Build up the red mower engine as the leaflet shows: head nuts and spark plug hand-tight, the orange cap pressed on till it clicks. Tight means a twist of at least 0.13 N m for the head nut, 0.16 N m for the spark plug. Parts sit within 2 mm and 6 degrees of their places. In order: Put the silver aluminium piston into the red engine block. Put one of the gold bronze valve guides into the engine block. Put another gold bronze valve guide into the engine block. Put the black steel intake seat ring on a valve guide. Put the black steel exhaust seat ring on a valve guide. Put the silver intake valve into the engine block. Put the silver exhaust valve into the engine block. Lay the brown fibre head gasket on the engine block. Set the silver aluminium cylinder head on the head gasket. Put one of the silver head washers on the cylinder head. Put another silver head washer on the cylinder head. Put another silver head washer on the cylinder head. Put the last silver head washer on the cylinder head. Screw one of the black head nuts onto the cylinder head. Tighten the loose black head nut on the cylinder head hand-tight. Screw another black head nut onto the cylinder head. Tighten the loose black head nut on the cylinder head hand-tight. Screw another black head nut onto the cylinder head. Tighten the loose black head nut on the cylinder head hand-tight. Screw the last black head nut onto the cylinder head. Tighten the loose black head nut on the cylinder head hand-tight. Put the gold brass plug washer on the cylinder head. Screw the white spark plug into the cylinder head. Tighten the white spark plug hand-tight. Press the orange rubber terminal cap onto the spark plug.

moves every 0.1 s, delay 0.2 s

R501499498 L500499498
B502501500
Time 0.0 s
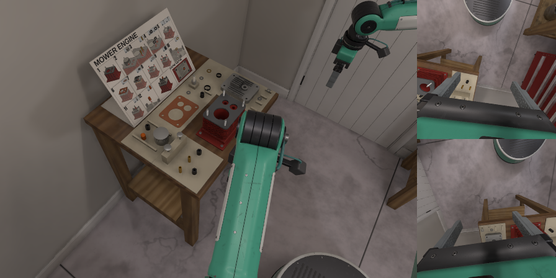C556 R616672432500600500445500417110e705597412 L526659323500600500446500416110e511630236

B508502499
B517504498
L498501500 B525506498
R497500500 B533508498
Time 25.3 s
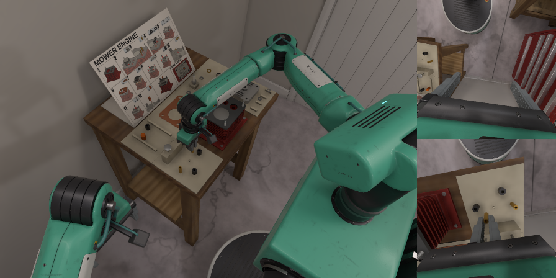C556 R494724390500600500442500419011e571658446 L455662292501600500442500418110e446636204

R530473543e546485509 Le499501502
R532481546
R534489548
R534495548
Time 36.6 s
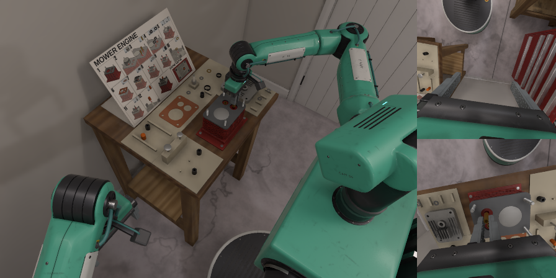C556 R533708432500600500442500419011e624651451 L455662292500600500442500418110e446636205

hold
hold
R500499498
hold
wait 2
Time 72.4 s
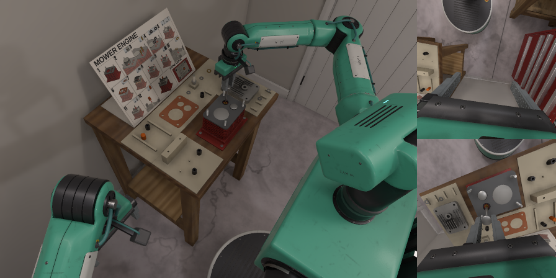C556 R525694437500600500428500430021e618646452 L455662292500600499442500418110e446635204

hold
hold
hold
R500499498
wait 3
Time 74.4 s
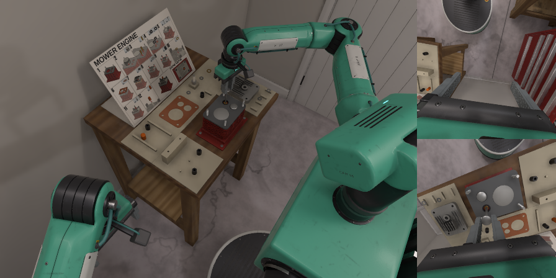C556 R525699437500600500428500430021e618648452 L455662292500600500442500418110e446636204

R501521499
R501520499
R501515499
R501510500
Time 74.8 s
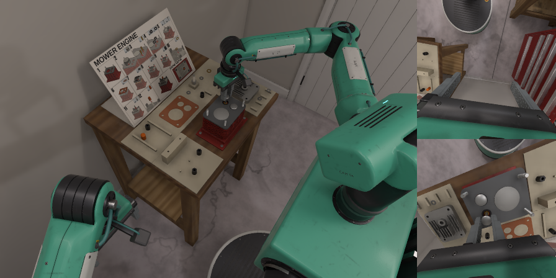C556 R526707437500600500428500430021e618651452 L455662292500600500442500418110e446636204

R500505500
R500502499500500500514
R501500499500500500509
hold
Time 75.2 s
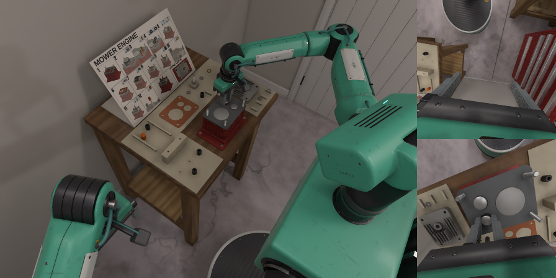C556 R525714437500600500428500430021e618653452 L455662292500600500442500418110e446636204

hold
hold
hold
R501492499
R500485500
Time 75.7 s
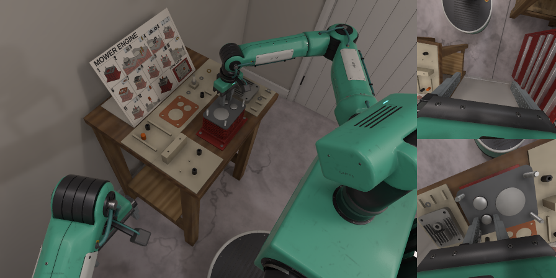C556 R525714437500600500428500430030e618653452 L455662292500600500442500418110e446636204

R495477502
R486473506501498500540
R471485512501496500540
R458502518500495500540
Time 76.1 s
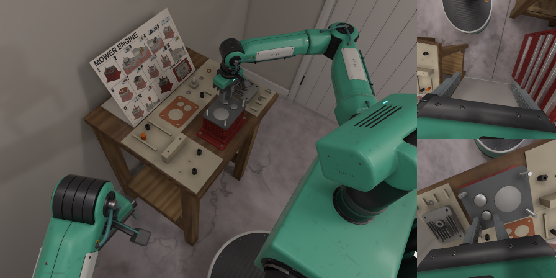C556 R525710437500600499428500430030e617651452 L455662292500600500442500418110e446636204

R456520519500495500528
R460533517500495500500
R464540516500496500500e459515496
R465540516501496501500e460515494
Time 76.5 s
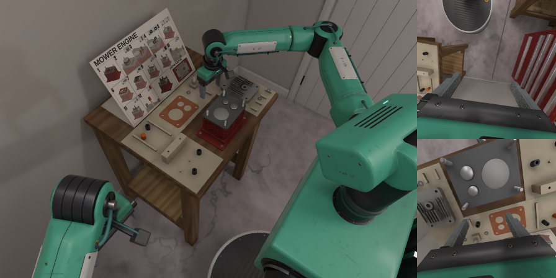C556 R508708444500600500433500425082e601652452 L455662292500600500442500418110e446636204

R465539515501496501500e460517492
R468537514501496501500e463517491
R477532511501497501500
R488522506
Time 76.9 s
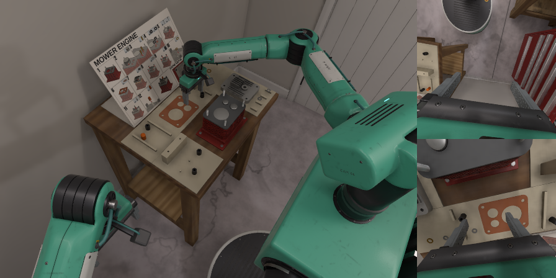C556 R492725451501600499438500421082e585658450 L455662292500600499442500418110e446635204

R496512502
hold
hold
hold
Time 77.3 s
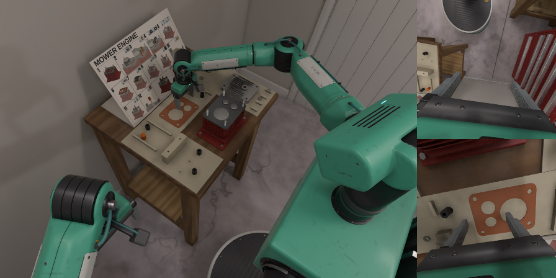C556 R485736455501600500440500420082e577663447 L455662292500600500442500418110e446636204

R501507499
R501513499
R502511499
R502506499
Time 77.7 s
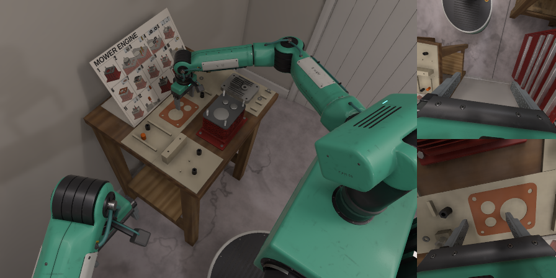C556 R485737454500600500440500420082e577664447 L455662292500600500442500418110e446636204

R501503500
hold
hold
hold
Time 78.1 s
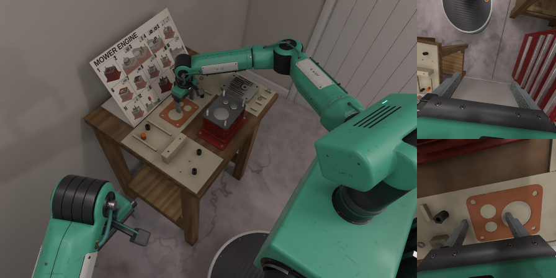C556 R485741454500600500440500420082e576666447 L455662292500600500442500418110e446636204

R501501500500499500460
R501501500500499500460
R501501500500500500460
R501501500500500501490
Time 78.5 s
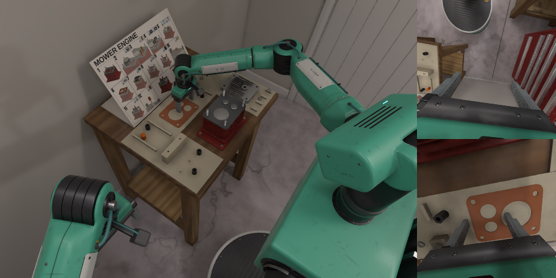C556 R485741454500600500441501419068e576666447 L455662292500600500442500418110e446636204

R501501500500500500490
R501501500500500500490
hold
hold
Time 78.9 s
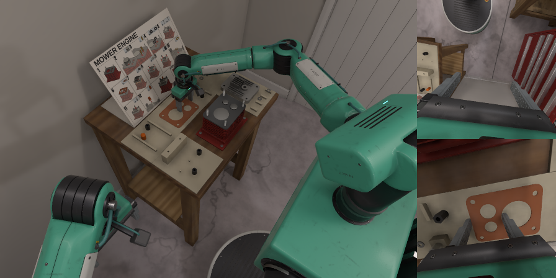C556 R485741454500600500441500419066e576666447 L455662292500600500442500418110e446636204

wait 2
R501495500
R502486500
R508472497
R516461493
R524453490
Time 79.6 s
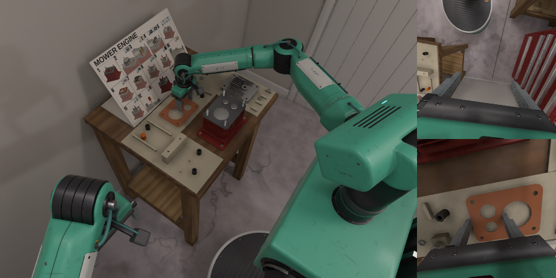C556 R485740454500600500441500419066e577664447 L455662292500600500442500418110e446636204

R529448487
R532447486
R534449485
R542459482
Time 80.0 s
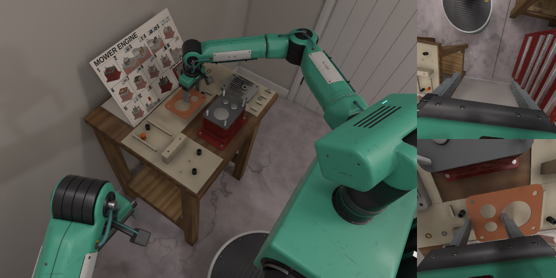C556 R494719450499600501441500419066e588656451 L455662292500600500442500418110e446636204

R550472479e544489502
R555485476e547493500 Le500497501
R553495477e545498497 Le499502502
R541506482499501499500
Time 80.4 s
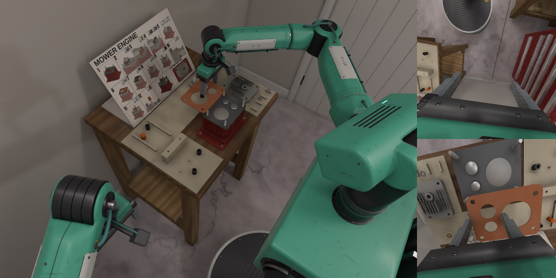C556 R512702443499600501441500419066e606649452 L455662292501600500442500418110e446635204

R525510489
R511508494
R504503498
hold
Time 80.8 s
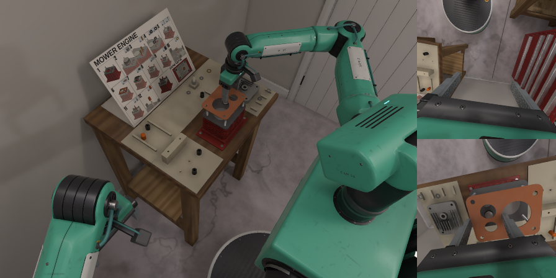C556 R530703435500600500440500420066e622650451 L455662292500600500442500418110e446636204

hold
R501501499
R502503499
R502504500
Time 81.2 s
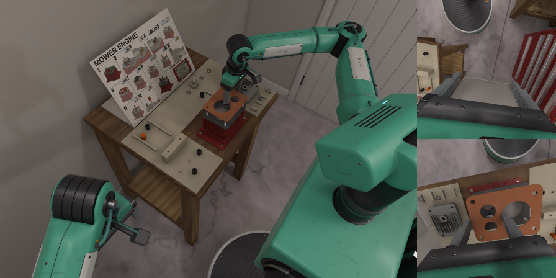C556 R530704435500600500440500420066e622650451 L455662292500600500442500418110e446636204

R501504500
R500504499
R500505499
R501504499
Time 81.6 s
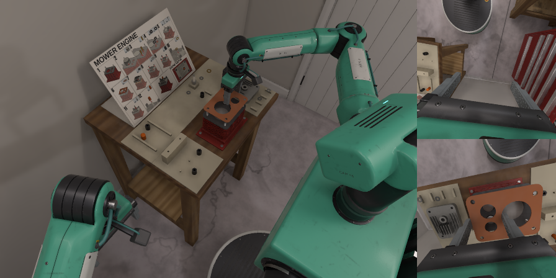C556 R531706435500600500440500420066e623651451 L455662292500600500442500418110e446636204

hold
hold
hold
R501505500
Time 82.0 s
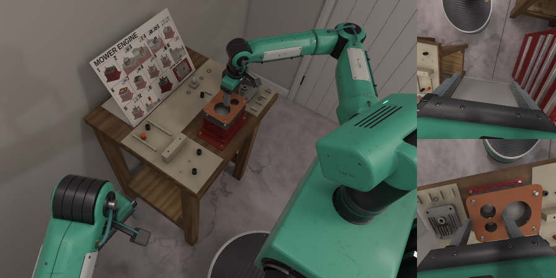C556 R531708435500600500440500420066e623651451 L455662292500600500442500418110e446636204

R501512500
R501514499
R501511499
R501506499
